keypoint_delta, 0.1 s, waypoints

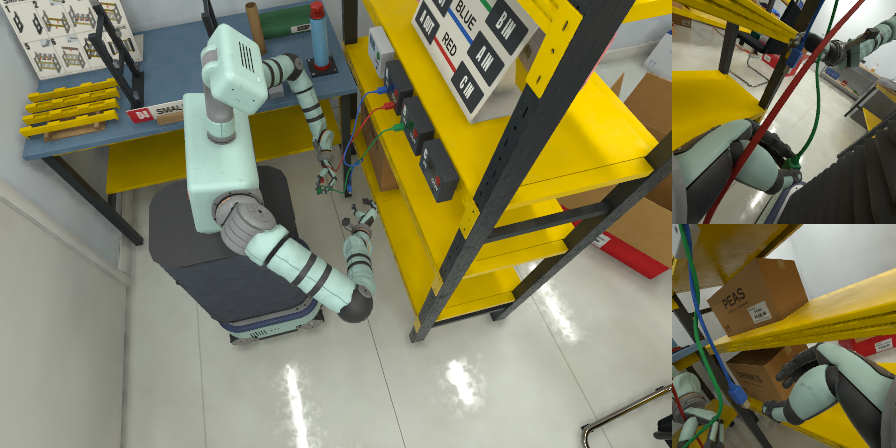R 31 1103 721, -40 34 85, 90 -2 44, 28, tips 13 19 105, 17 59 105, 3 59 106. L -113 1196 852, -54 36 -76, -84 -28 47, 9, tips 13 -28 104, 19 -49 106, 4 -50 105. Base. Camera 1829, -4 86 50, 100 5 0

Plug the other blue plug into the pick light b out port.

R488501541498500497489501495t500501500i500500500m500500500 L500500501508502495494497503t501481493i498513495m500507497 B500500500
